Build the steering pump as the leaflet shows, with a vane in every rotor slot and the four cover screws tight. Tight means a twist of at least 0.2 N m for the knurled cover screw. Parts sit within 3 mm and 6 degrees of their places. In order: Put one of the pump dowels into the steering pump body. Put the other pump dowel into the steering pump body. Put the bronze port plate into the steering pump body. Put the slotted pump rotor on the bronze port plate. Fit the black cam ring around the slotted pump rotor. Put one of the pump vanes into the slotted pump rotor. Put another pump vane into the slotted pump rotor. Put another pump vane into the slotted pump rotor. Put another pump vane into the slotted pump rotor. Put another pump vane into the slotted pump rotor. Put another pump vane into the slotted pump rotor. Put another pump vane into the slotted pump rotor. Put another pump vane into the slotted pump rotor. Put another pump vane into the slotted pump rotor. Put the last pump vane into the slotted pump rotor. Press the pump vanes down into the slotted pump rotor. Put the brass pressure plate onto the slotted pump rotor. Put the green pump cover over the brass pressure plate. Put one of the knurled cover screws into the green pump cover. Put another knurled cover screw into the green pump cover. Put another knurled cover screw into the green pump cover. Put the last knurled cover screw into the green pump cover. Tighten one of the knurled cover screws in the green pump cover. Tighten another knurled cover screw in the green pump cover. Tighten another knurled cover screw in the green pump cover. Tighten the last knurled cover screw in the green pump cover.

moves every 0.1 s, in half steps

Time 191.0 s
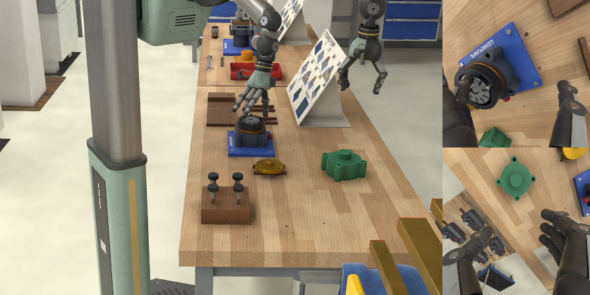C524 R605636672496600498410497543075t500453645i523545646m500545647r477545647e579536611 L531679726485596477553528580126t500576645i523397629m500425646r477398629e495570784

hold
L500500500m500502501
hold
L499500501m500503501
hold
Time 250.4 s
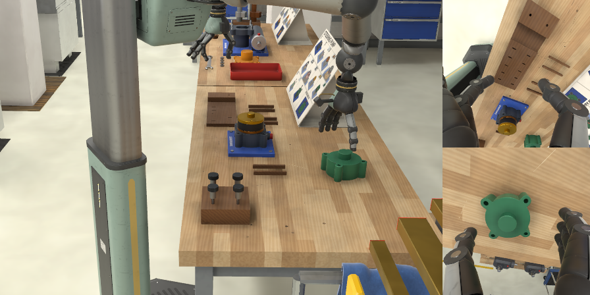C524 R592672660498600502465498594126t500427645i523571647m500572647r477572647e578559598 L497646786500600500592500538069t500544645i523398629m500458647r477398629e434544810

R519520483
R506510495
hold
hold
hold
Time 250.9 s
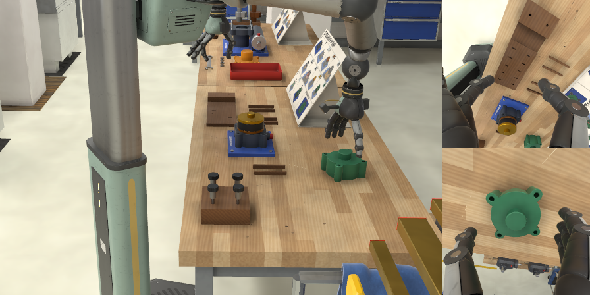C524 R595675657499600501467498594126t500427645i523571647m500572647r477572647e578561598 L497646787500600500592500538069t500544645i523398629m500458647r477398629e434544810

hold
R499516499
R500536500
R499546499
R499546499
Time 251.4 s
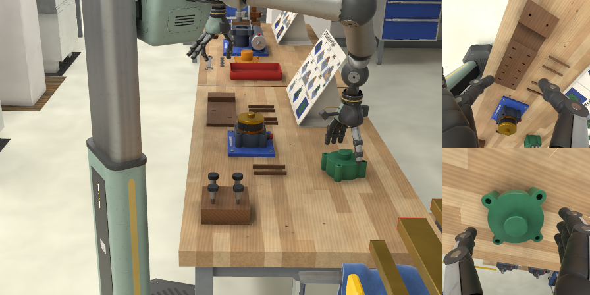C524 R595680658499600501467498594126t500427645i523571647m500572647r477572647e578564600 L497646786500600500592500538069t500544645i523398629m500458647r477398629e434544810

R497538500
R497528500
R499514499501500499500
hold
R499498499
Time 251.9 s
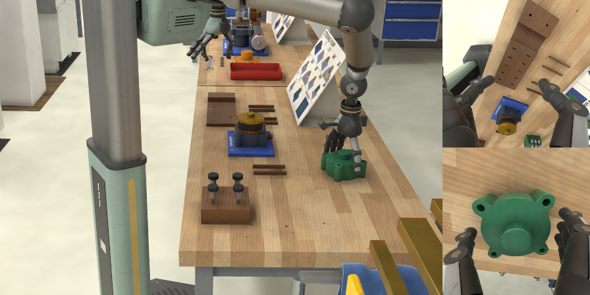C524 R595688658499600502467498594126t500427645i523571647m500572647r477572647e578568602 L497646786500600500592500538069t500544645i523398629m500458647r477398629e434544810

hold
Rt500502500i500498500m500498500r500499500
Rt500506500i500495500m500495500r500496500
Ri500495500m500495500
Rt500504500i500496500m500496500r500496500
Rt500503500i500496500m500496500r500496500
Rt500503500i500496500m500496500
Ri500496500m500496500r500497500
Rt500503500i500496500m500496500r500497500
Rt500503500i500496500m500496500r500497500
Rt500503500i500496500m500496500r500497500
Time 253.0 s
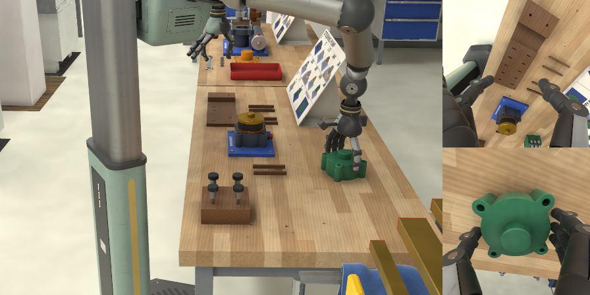C524 R595688658499600502467498594106t500436645i523560647m500560647r477562647e578568602 L497646787500600500592500538069t500544645i523398629m500458647r477398629e434544810

Rt500503500i500496500m500496500r500497500
Rt500503500i500496500m500496500r500497500
Rt500503500i500496500m500496500r500497500
Rt500503500i500496500m500501500r500497500
Rt500499500i500495500r500497500
Ri500495500r500497500
Ri500501500r500497500
Ri500501500r500497500
Rr500497500
Rr500496500
hold
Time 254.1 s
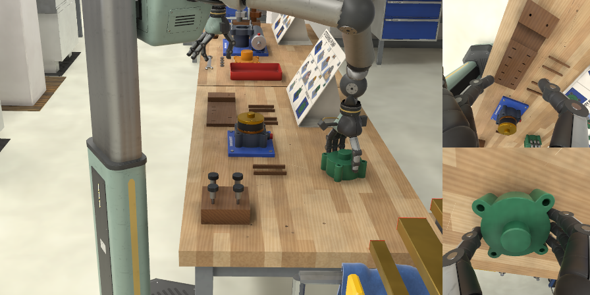C524 R595688658499600502467498594102t500438645i523553647m500558647r477552647e578568602 L497646786500600500592500538069t500544645i523398629m500458647r477398629e434544810

Rr500496500
Rt500503500r500501500
Rt500518501i500492501m500493501r500494500
Rt500532499i500485500m500485501r500486500
Rt500541496i500479500m500479501r500479499
Ri500479499
Rt500540495i500478499m500478500r500478499
hold
Ri500478499
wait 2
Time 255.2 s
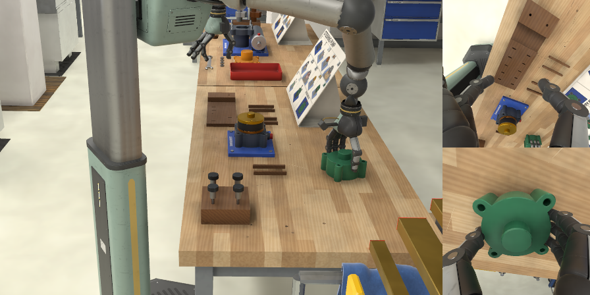C524 R595688657499600502466498594095t500443645i523552647m500556647r477550647e578568602 L497646786500600500592500538069t500544645i523398629m500458647r477398629e434544810

R494482503
R487466509
R466456525500504500500e504480504
R438450539500508500500e506482516
R422450548500510500500e507488526
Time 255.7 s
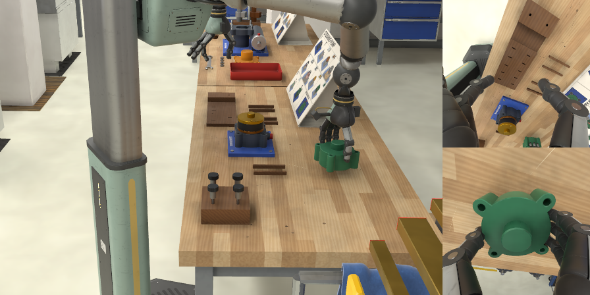C524 R588681663499600502469498595095t500443645i523552647m500556647r477550647e578565602 L497646786500600500592500538069t500544645i523398629m500458647r477398629e434544810

R418452552500512500500e508490533
R419456551500512500500e508494541
R421456552500510500500e509492549
R422456551500510500500e508492554
R422454554500510500500e507494561
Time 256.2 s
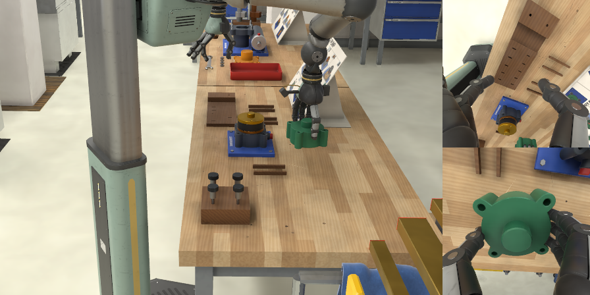C524 R567670677500600502480498598095t500443645i523552647m500556647r477550647e581563613 L497646787500600500592500538069t500544645i523398629m500458647r477398629e434545810

R425452554500510500500e505488568
R424452553501510501500e500490572
R421452552501510501500e497476583
R418454549500512500500e495462590
R420454548500512500500e488460594
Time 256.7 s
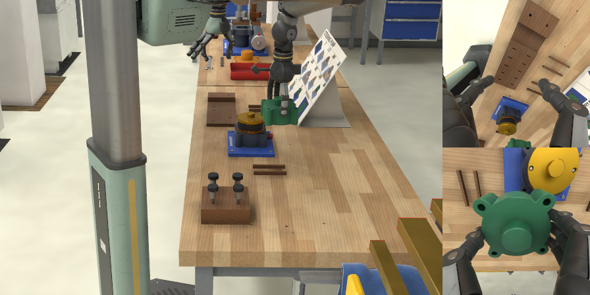C524 R546658693500600502490498599095t500444645i523552647m500556647r477550647e581557634 L497646787500600500592500538069t500544645i523398629m500458647r477398629e434544810

R422456551499510501500e479450597
R425460551500510503500e474458591
R431472543500510500500e473480578
R449494530
R471516515501504501500
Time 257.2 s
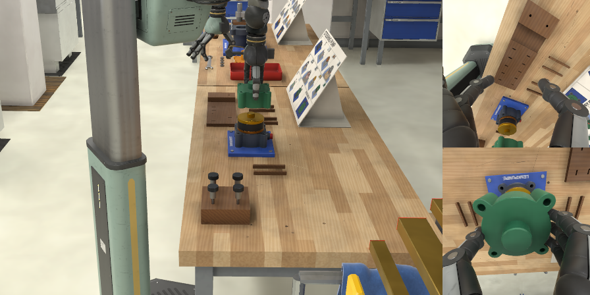C524 R527651706500600501498499600095t500444645i523552647m500556647r477550647e574550657 L497646787500600500592500538069t500544645i523398629m500458647r477398629e434544810

R488532505501502501500
R499536499
R500522497
hold
hold
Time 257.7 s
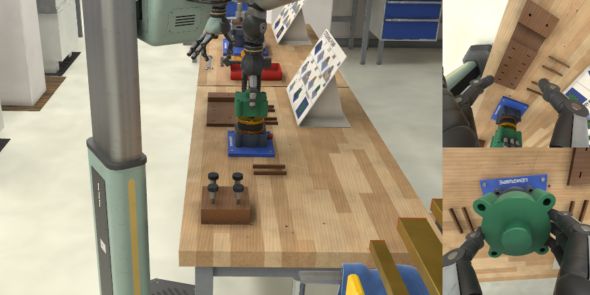C524 R526658707500600502499498600095t500444645i523552647m500556647r477550647e573556659 L497646787500600500592500538069t500544645i523398629m500458647r477398629e434544810

hold
hold
hold
hold
hold
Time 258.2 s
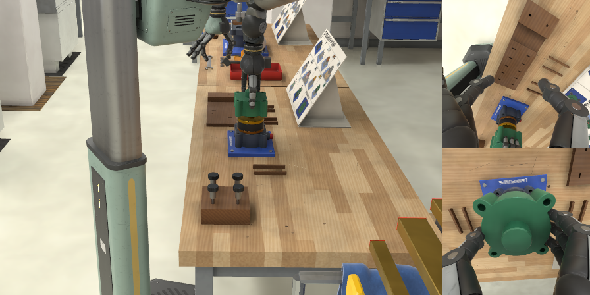C524 R526658707500600502499498600095t500444645i523552647m500556647r477550647e574556659 L497646787500600500592500538069t500544645i523398629m500458647r477398629e434544810

R499494496
hold
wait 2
R500498497
R500504497
R500506494
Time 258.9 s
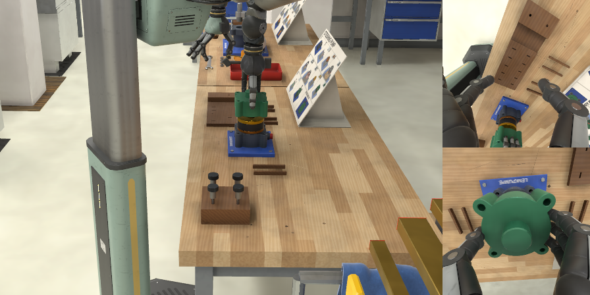C524 R526659707500600502499498600095t500444645i523552647m500556647r477550647e574556659 L497646787500600500592500538069t500544645i523398629m500458647r477398629e434544810

R500506494
R502506496
R500506497
R500506497
R500506497
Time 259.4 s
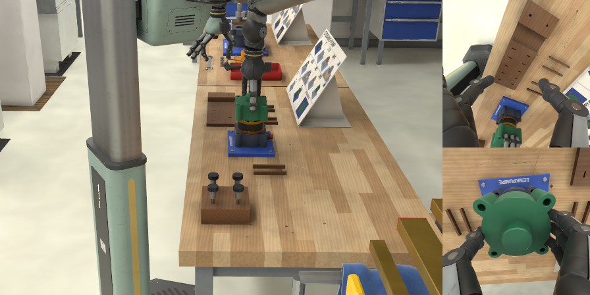C524 R526662706500600502499498600095t500444645i523552647m500556647r477550647e574559659 L497646787500600500592500538069t500544645i523398629m500458647r477398629e434544810

R500506497
R499506499
R499506499
R500506497
R500506497
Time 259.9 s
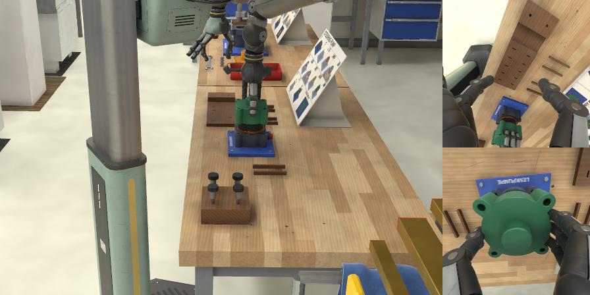C524 R527665707500600502499498600095t500444645i523552647m500556647r477550647e573561659 L497646787500600500592500538069t500544645i523398629m500458647r477398629e434544810

R500506497
R500506497
R500506497
R500506497
R500506497
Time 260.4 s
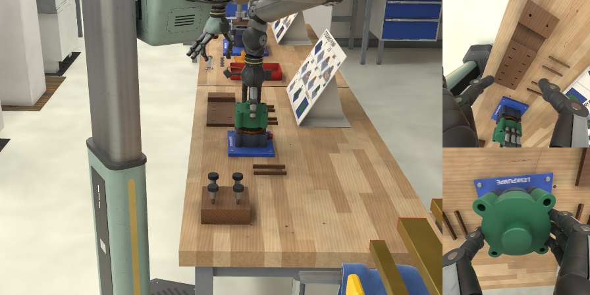C524 R527668707500600502499498600095t500444645i523552647m500556647r477550647e573563659 L497646787500600500592500538069t500544645i523398629m500458647r477398629e434544810

R500506497
R499506499
R499506499e498500504
R500506497e499504501
R500506497e500502500
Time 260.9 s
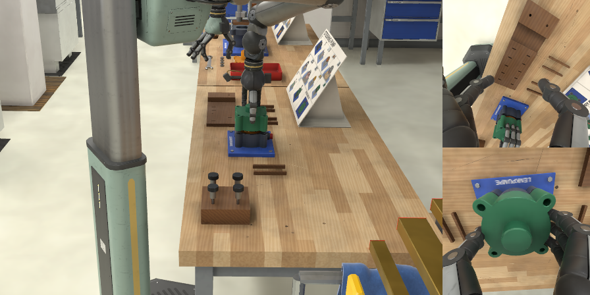C524 R527671707500600502499498600095t500443645i523552647m500556647r477550647e573565660 L497646787500600500592500538069t500544645i523398629m500458647r477398629e434544810

R499506496
R500506497
R500506497
R500504497
hold
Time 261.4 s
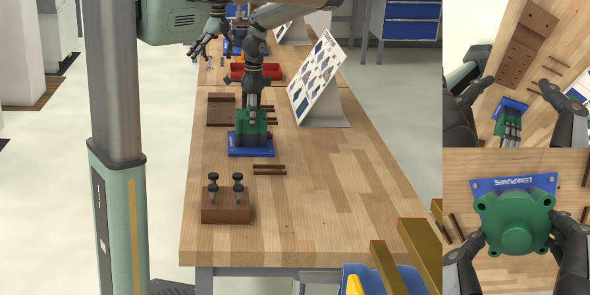C524 R527673707500600502499498600088t500447646i523549647m500554647r477547647e572566660 L497646787500600500592500538069t500544645i523398629m500458647r477398629e434544810

Rt500538493i500477498m500477499r500479498
R497494497t500540493i500477498
hold
R497496497t500540493m500478499
hold
Rr500481498
hold
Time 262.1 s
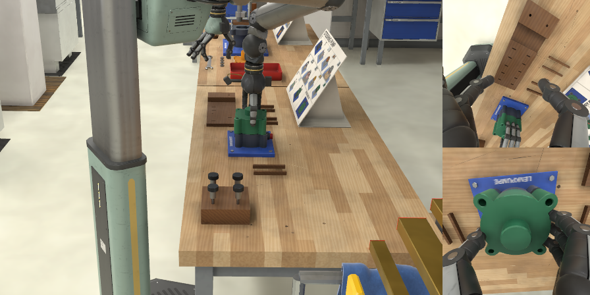C524 R527673707500600502499498600090t500446645i523550647m500554647r477546647e572566660 L497646787500600500592500538069t500544645i523398629m500458647r477398629e434544810

R496496496501498501500
R497494497501494501500
R497496497500490500500
R497496497500490500500
R499496496500492500500
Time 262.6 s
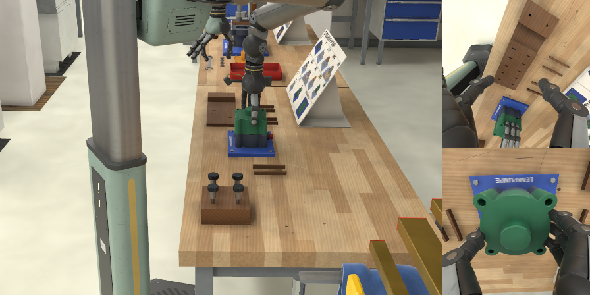C524 R527673707500600502493498600092t500445645i523551647m500555646r477547647e572566660 L497646787500600500592500538069t500544645i523398629m500458647r477398629e434544810

hold
hold
R497498497500498500500
hold
Rt500541493i500476498r500480498
R497496497m500476499r500479497
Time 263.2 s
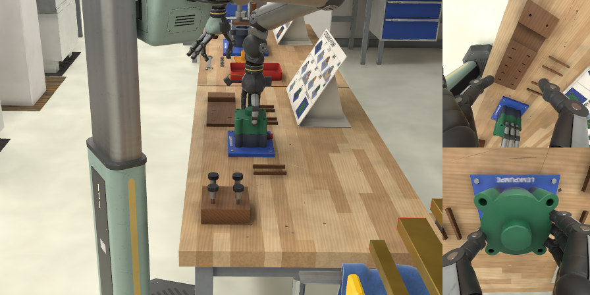C524 R527674707500600502491498600088t500447645i523550647m500553646r477545647e572566660 L497646787500600500592500538069t500544645i523398629m500458647r477398629e434544810

hold
hold
R499496496
hold
R500496497500498500500
hold
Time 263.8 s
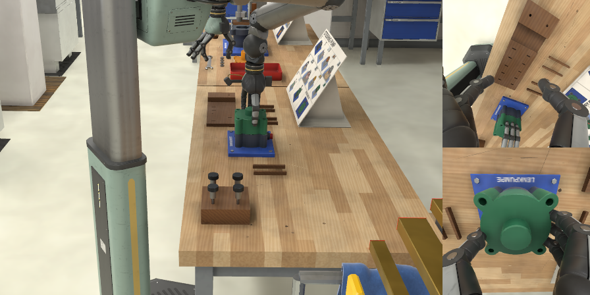C524 R527673707500600502490498600089t500447645i523550647m500553646r477545647e572566660 L497646787500600500592500538069t500544645i523398629m500458647r477398629e434544810

hold
Rt500542493i500475498
hold
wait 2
R502500496
R503500497
